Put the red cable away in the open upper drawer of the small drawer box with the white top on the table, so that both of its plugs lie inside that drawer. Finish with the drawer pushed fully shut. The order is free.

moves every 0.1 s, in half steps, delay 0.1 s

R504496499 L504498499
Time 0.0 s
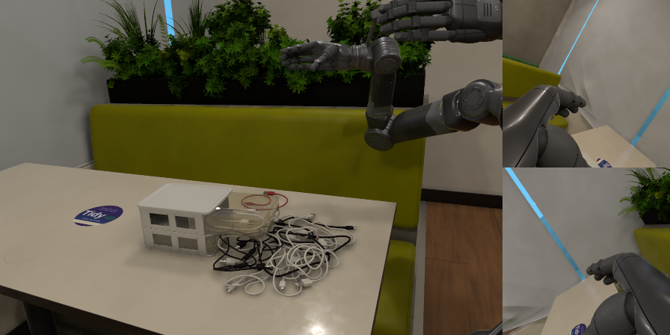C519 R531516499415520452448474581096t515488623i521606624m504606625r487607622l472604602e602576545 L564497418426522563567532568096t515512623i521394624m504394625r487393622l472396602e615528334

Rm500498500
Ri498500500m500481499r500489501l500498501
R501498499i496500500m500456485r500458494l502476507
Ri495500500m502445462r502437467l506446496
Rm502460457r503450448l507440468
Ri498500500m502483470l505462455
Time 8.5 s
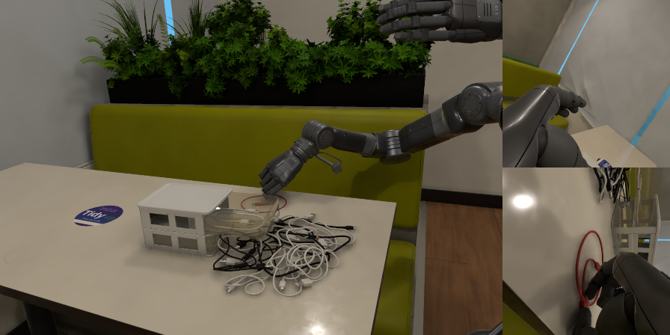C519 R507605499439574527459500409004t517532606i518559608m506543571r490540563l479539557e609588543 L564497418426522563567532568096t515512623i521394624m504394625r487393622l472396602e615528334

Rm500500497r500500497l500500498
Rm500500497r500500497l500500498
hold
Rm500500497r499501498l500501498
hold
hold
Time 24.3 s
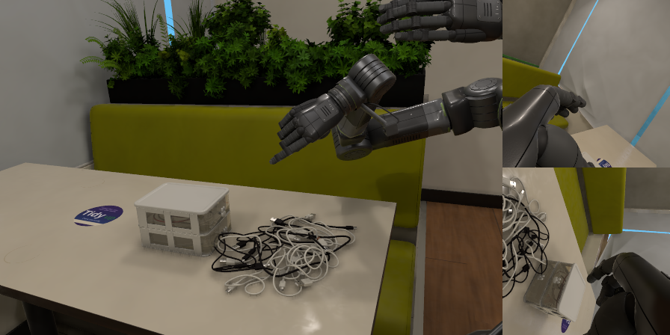C519 R518556441438567542443499418055t515499624i515594625m506543574r490540566l479539560e566569502 L564497418426522563567532568096t515512623i521394624m504394625r487393622l472396602e615528334

R503496500
R503496500
hold
hold
hold
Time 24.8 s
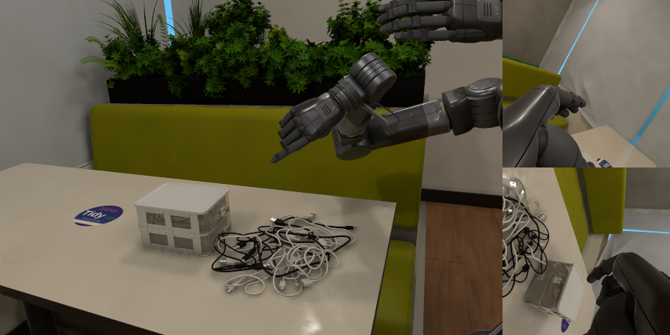C519 R518556441439567542443499418055t515499624i515594625m506543574r490540566l479539560e566568502 L564497418426522563567532568096t515512623i521394624m504394625r487393622l472396602e615528334

hold
hold
hold
hold
hold
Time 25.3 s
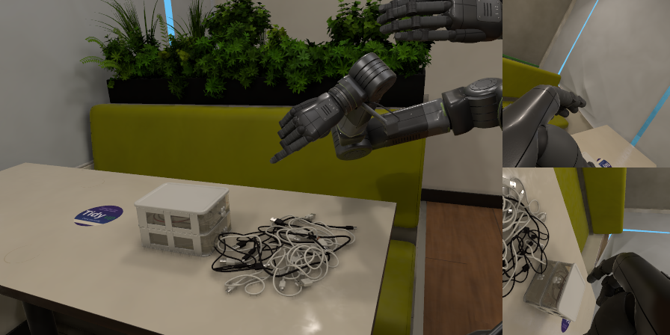C519 R518556441439567542443499418055t515499624i515594625m506543574r490540566l479539560e566568502 L564497418426522563567532568096t515512623i521394624m504394625r487393622l472396602e615528334

done
